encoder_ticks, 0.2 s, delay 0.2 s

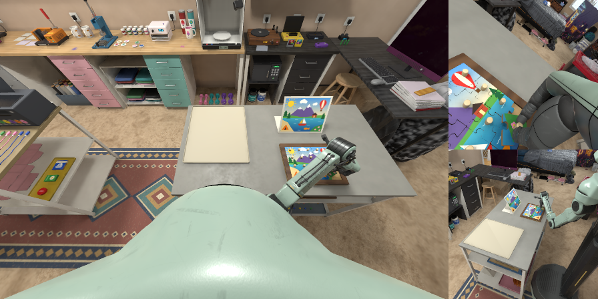R joints 53 27 92 -20 -88 30, 422 -561 74, 0 2 -100, 3 -100 -2, 0, tips 19 42 148, 22 67 150, 8 54 76, -14 52 68. Torso joints 606. Base. Head 0 57. Camera 99 -19 774, 54 1 -84, 0 -100 -1
2655,2356,3096,1818,1048,2388,0,19,42,148,22,67,150,8,54,76,-14,52,68,606,0,0,2048,2048,2700

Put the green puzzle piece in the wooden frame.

2654,2425,2966,1726,1038,2568,0,22,54,145,24,55,146,8,53,76,-14,52,67,606,0,0,2048,2047,2700
